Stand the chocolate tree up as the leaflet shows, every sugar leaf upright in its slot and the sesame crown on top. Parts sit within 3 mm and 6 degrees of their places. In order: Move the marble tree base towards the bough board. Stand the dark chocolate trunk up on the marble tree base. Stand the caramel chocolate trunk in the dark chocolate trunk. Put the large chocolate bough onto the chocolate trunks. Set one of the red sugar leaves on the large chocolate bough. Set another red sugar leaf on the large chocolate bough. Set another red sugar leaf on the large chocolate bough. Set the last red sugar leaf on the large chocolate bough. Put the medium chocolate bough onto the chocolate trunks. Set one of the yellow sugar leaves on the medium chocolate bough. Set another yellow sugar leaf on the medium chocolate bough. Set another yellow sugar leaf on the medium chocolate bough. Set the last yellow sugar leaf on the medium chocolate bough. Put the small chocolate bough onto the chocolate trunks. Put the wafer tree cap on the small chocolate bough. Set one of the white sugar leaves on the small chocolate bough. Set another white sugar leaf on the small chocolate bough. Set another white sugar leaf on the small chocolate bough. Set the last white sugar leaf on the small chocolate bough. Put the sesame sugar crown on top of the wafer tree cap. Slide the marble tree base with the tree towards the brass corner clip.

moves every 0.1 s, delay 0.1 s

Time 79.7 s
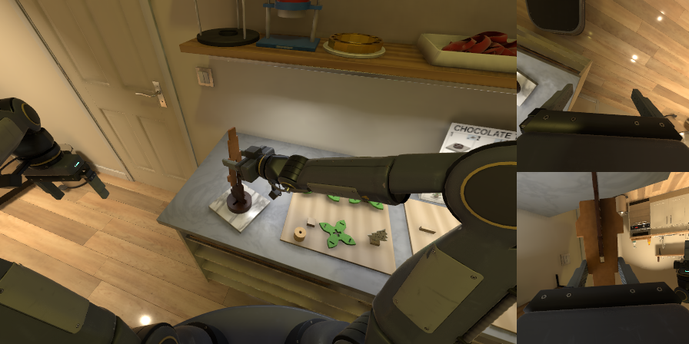C545 R482602370427531561436500423052e567540285 L385610336500600500400500497110e422540268

L501500499
hold
R501500498 L501500499
L501500499
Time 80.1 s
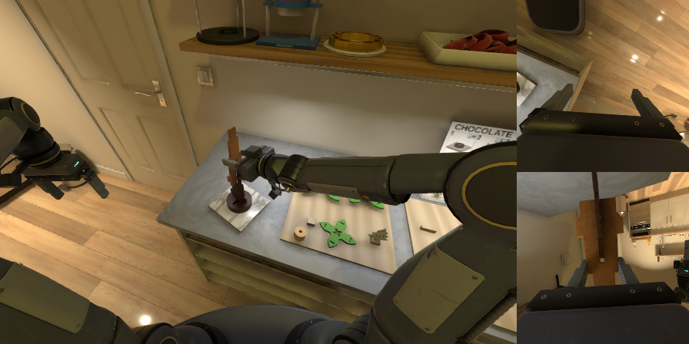C545 R482602370427531561436500423052e567540285 L385610336500600500400500497110e422540268

R501500499
hold
hold
hold
hold
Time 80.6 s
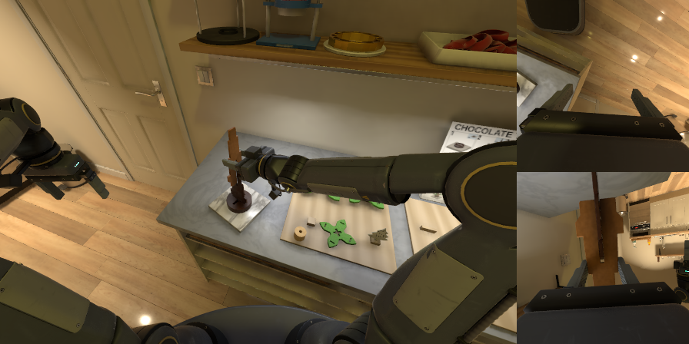C545 R482603370427531561436500423052e567540285 L385610336500600500400500497110e422540268

hold
Re501503500 Le500503500
R500500499 L501500499
hold
R501500499 L501500499
R501501498 L501501499
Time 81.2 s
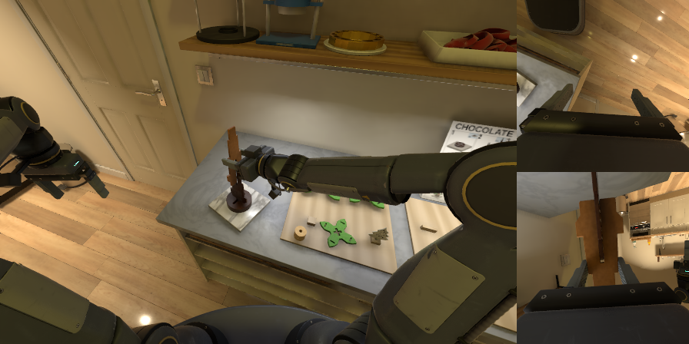C545 R481602370427531561436500423052e567540285 L385609336500600500400500497110e422540268

R501502498e501504500 L501502499e500504501
R501502499 L500502499
R501501499 L500501499
R501501499e500503500 L501501499e500503500
